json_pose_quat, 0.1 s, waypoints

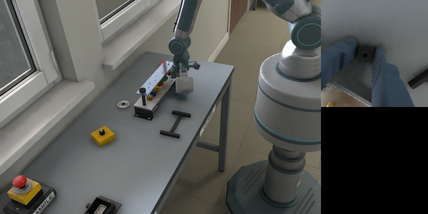R 426 236 13, -4 3 -100, -73 68 5, 33. Base. Camera -342 1108 858, 57 -55 -61, -73 -68 -8
{"arm": {"position": [0.426, 0.236, 0.013], "rotation": [0.010, 0.397, -0.918, -0.023], "gripper": 0.033}, "base": [0.000, 0.000, 0.000]}

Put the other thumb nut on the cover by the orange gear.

{"arm": {"position": [0.426, 0.236, 0.011], "rotation": [0.008, 0.393, -0.919, -0.024]}, "base": [0.001, 0.001, 0.000]}
